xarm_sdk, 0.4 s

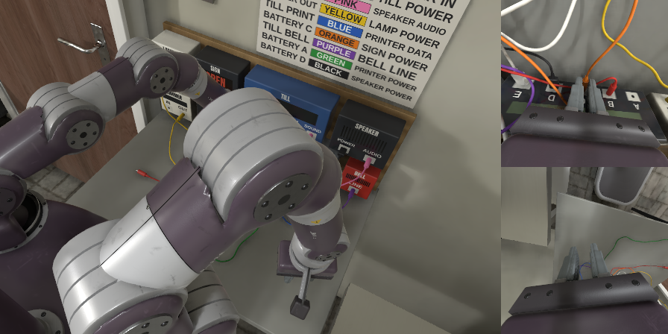R 271 -281 207, 13 6 -99, -43 90 0, 24. L 628 65 60, 36 5 -93, -1 100 5, 11. Base. Camera -50 -307 896, 57 26 -78, 48 -88 6
right.set_servo_cartesian([271.0, -281.4, 206.8, 179.9, 8.1, -154.7])
right.set_gripper_position(217)
left.set_servo_cartesian([628.0, 64.5, 60.3, 177.2, 21.3, 179.6])
left.set_gripper_position(99)
base.move(0.0, 0.0, 0.0)

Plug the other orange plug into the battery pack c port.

right.set_servo_cartesian([270.9, -281.5, 206.8, 180.0, 8.0, -154.8])
left.set_servo_cartesian([627.6, 65.7, 61.0, 177.6, 23.0, 179.6])
left.set_gripper_position(235)
